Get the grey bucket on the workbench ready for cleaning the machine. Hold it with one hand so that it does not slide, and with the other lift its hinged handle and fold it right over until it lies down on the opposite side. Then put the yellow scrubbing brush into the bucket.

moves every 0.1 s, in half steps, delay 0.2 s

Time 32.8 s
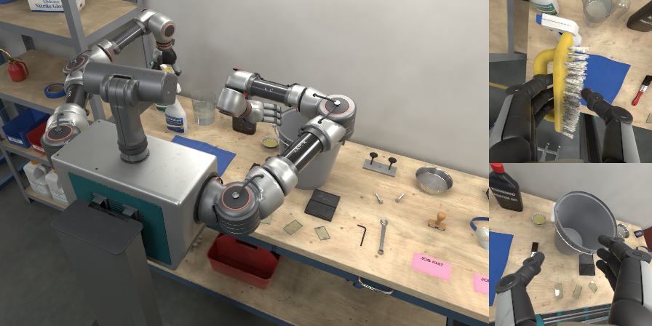C541 R526706551551565556586460468084t500448645i523551647m500550647r477550647e569654481 L428707624493599516596511473034t500526645i523474646m500475646r477475646e371671562

hold
B500499499
B500493493
L501498499 B500482480
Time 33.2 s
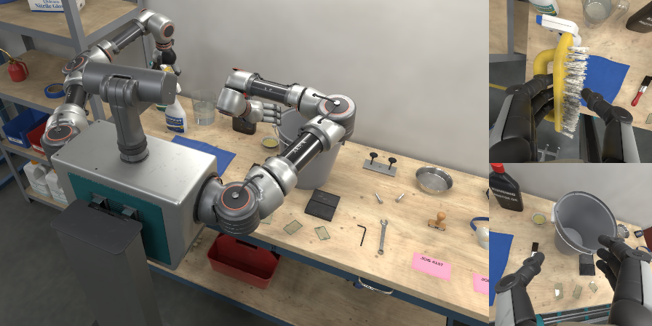C541 R526706551551565556586460468084t500448645i523551647m500550647r477550647e569654481 L428707624494598516596510473034t500526645i523474646m500475646r477475646e370671562

B501470465
B502458453
B503449443
B505442436
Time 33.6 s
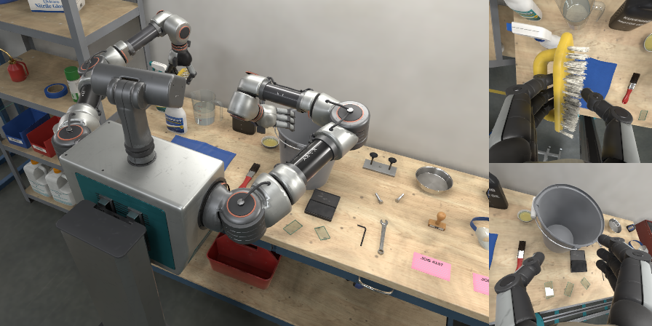C541 R542705541556565552583459462084t500448645i523551647m500550647r477550647e579654470 L450708621496599516594509466033t500526645i523474646m500475646r477475646e385671563

B509440433
B513441433
B514444436
B516450441
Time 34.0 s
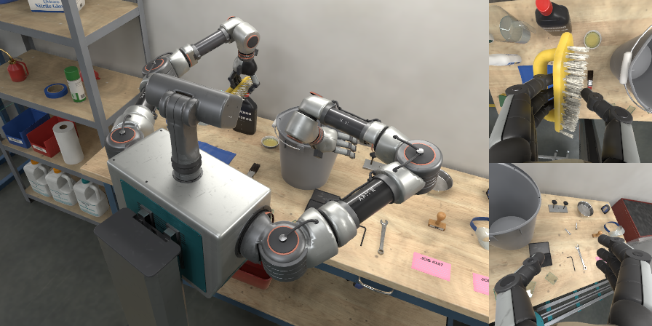C541 R590706508564565540574460446084t500448645i523551647m500550647r477550647e608654433 L516707604498599517585510448033t500526645i523474646m500475646r477475646e436671561

B516459450
B513469461
B509480474
B504491488
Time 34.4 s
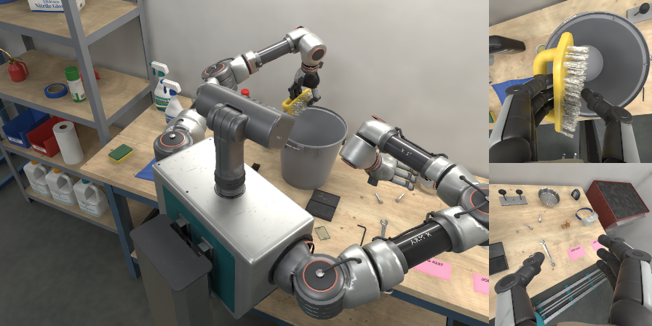C541 R626706476570566528564461434084t500448645i523551647m500550647r477550647e631654397 L569707584501598517575511434033t500526645i523474646m500475646r477475646e485671555

hold
hold
hold
hold
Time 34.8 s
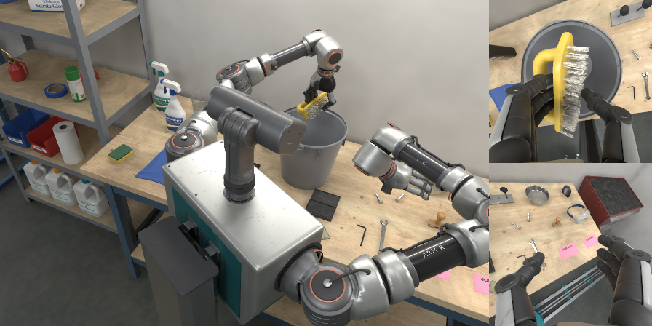C541 R630706471571565526562460432084t500448645i523551647m500550647r477550647e636654388 L577707580502598517572511432033t500526645i523474646m500475646r477475646e498671553

hold
hold
hold
hold
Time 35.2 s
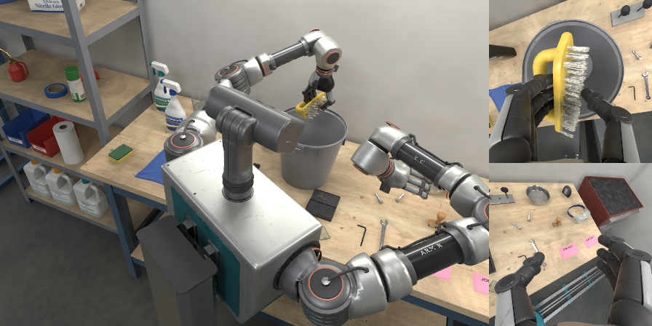C541 R630706471571565526561460432084t500448645i523551647m500550647r477550647e635654388 L578707580502598517572510432033t500526645i523474646m500475646r477475646e497671553

hold
L500512500
L501528499
L500548500
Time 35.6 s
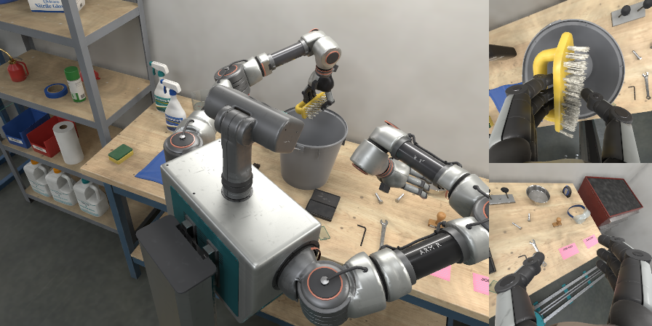C541 R630706471571565526561460432084t500448645i523551647m500550647r477550647e635654388 L577708581502599517572510432033t500526645i523474646m500475646r477475646e497671553

L496566502
L494584503
L496596504
L497598503
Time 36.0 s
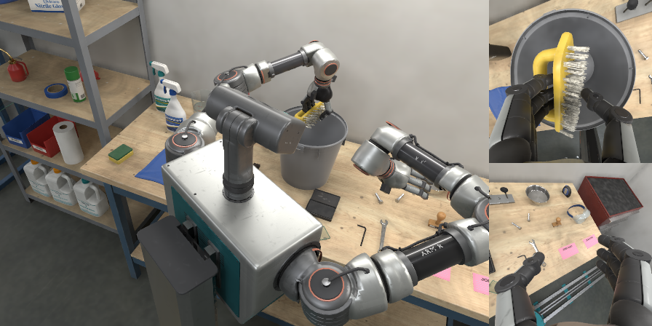C541 R630706471571565526561460432084t500448645i523551647m500550647r477550647e635654388 L577720581502598517572510432033t500526645i523474646m500475646r477475646e496676553

L499594499
L500594497
L500594497
L500594500
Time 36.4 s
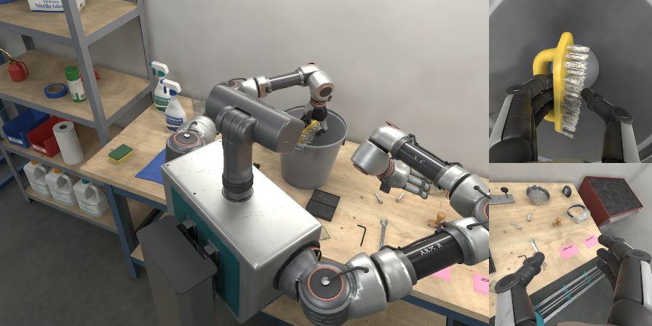C541 R630706471571565526561460432084t500448645i523551647m500550647r477550647e635654388 L576742581502599517572510432033t500526645i523474646m500475646r477475646e494686553

L499592501
L499588501
L500582500
L500572497
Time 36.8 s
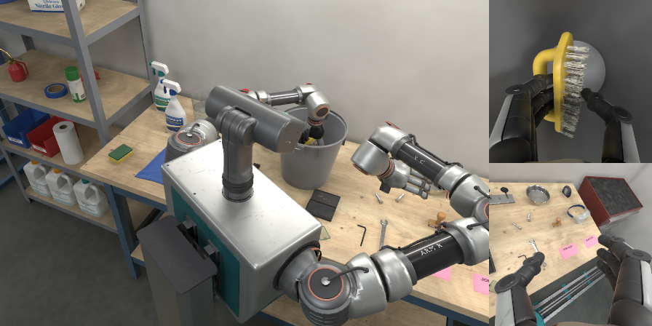C541 R630706471571565526561460432084t500448645i523551647m500550647r477550647e635654388 L576763581502599517572510432033t500526645i523474646m500475646r477475646e495695551

L499560499
L500548500
L500540500
L500532500
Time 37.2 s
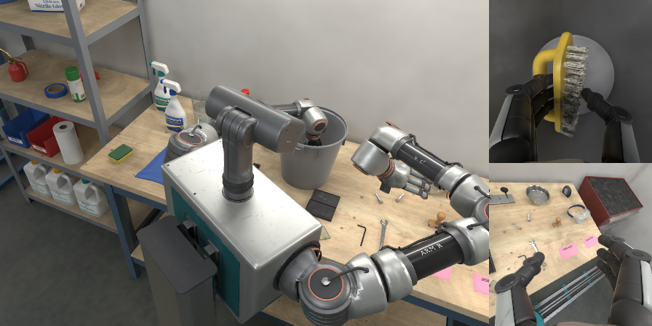C541 R630706471571565526561460432084t500448645i523551647m500550647r477550647e635654388 L576779581502599517572510432033t500526645i523474646m500475646r477475646e497703548

L500528497
L499520499
L500512500
hold
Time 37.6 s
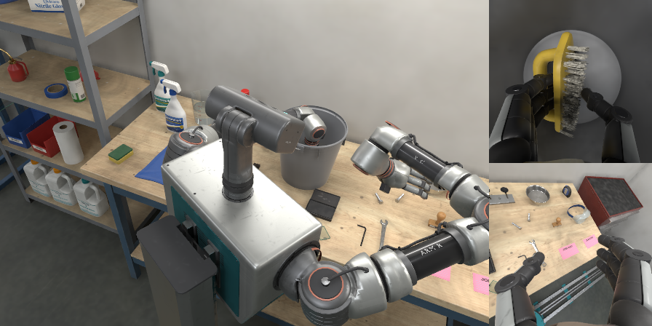C541 R630706471571565526561460432084t500448645i523551647m500550647r477550647e635654388 L576786581502599517572510432033t500526645i523474646m500475646r477475646e499706547

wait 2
Lt500491497i500504499m500505498r500504499
L500500500t500497500i500502500m500502500r500501500
Lt500501500i500499500m500499500r500499500
Lt500501500m500498500r500499500
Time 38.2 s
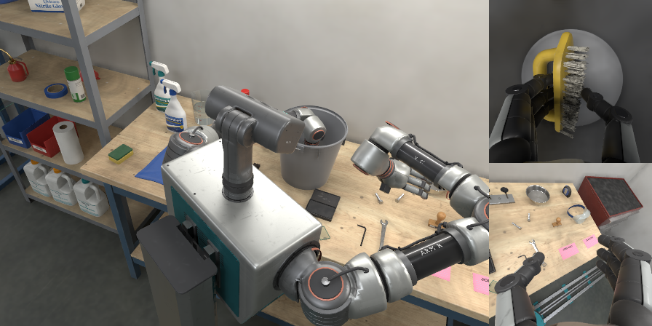C541 R630706471571565526561460432084t500448645i523551647m500550647r477550647e635654388 L576787581502599517572510432033t500526645i523474646m500475646r477475646e499707546

Lt500502500i500498500m500498500r500498500
Lt500502500i500497500m500497500r500497500
Lt500506500i500494500m500494500r500494500
Lt500511500i500489500m500489500r500489500
